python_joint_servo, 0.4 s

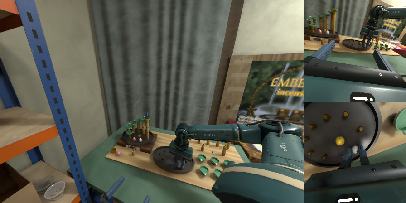R joints 86 89 -101 116 -97 76 -83, 339 -423 41, 0 0 -100, -94 -35 0, 22. L joints 28 22 -73 112 155 7 58, 344 -156 111, 33 -94 7, -94 -34 0, 110. Torso joints 356. Base. Head -38 18. Camera 103 -57 529, 75 -58 -31, -61 -79 0
right.servo_j([1.493, 1.561, -1.771, 2.024, -1.698, 1.321, -1.453])
right.gripper.move(0.022)
left.servo_j([0.487, 0.384, -1.277, 1.948, 2.698, 0.121, 1.017])
left.gripper.move(0.110)
torso.move(0.356)
base.move(0.000, 0.000, 0.000)
head.move(-0.662, 0.313)

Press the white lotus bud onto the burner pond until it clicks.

right.servo_j([1.501, 1.566, -1.759, 2.029, -1.690, 1.339, -1.455])
right.gripper.move(0.012)
